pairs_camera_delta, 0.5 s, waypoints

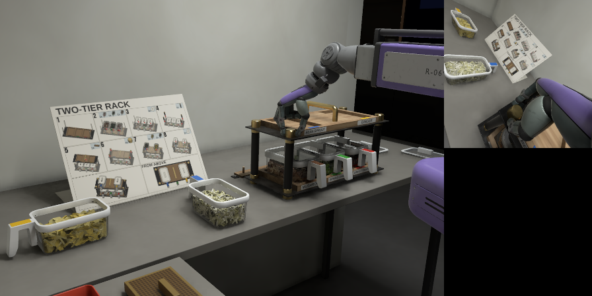R 189 -47 1190, 0 96 27, -88 -13 45, 26, tips 15 27 122, 24 66 123, 6 68 123, -8 32 78, -18 32 70. Base. Camera 1274, 0 -96 -27

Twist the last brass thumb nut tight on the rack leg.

position x=+4 y=+1 z=-2 rotation rx=+0.0 ry=-6.2 rz=-1.9 grip=-19 thumb thumb_x=+2 thumb_y=+16 thumb_z=-5 index index_x=-1 index_y=-9 index_z=-2 middle middle_x=+0 middle_y=-9 middle_z=-2 ring ring_x=+0 ring_y=-1 ring_z=-2 little little_x=+1 little_y=+0 little_z=-1 | base forward=+0 left=+0 turn_left=+0.0
